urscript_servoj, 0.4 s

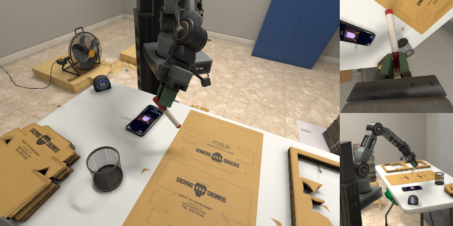R joints 16 25 103 -40 34 104, 548 -212 181, 28 -45 -85, 96 7 28, 17. Torso joints 430. Camera 946 -367 514, -68 31 -66, 35 93 7
servoj([0.2842, 0.4441, 1.7944, -0.6929, 0.5856, 1.8117])
rq_move(210)
set_torso([0.430])

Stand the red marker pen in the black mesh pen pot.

servoj([0.3192, 0.4281, 1.8136, -1.0522, 0.5500, 1.8596])
rq_move(255)
